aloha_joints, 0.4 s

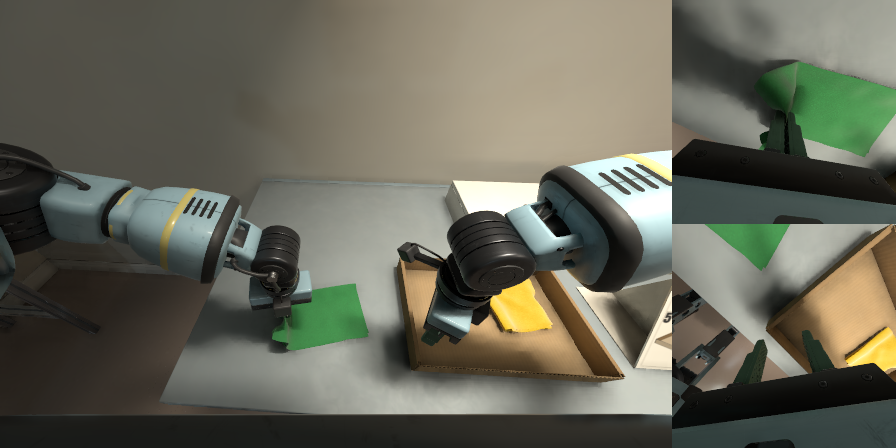R joints 135 40 -126 136 91 -64 29, 329 -173 153, 0 0 -100, 86 -50 0, 50. L joints 115 25 -119 114 -96 70 -79, 388 114 68, 0 10 -99, 20 -97 -10, 3. Torso joints 460. Base. Head 0 46. Camera 160 0 579, 70 0 -72, 0 -100 0
[2.010, 0.429, -2.075, 1.991, -1.683, 1.214, -1.376, 0.02, 2.353, 0.703, -2.193, 2.368, 1.582, -1.110, 0.513, 0.45, 0.460, 0.000, 0.000, 0.000, -0.001, 0.798]

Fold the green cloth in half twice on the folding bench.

[2.002, 0.281, -2.030, 1.878, -1.619, 1.282, -1.353, 0.00, 2.354, 0.702, -2.193, 2.368, 1.583, -1.110, 0.513, 0.45, 0.460, 0.000, 0.000, 0.000, -0.001, 0.798]
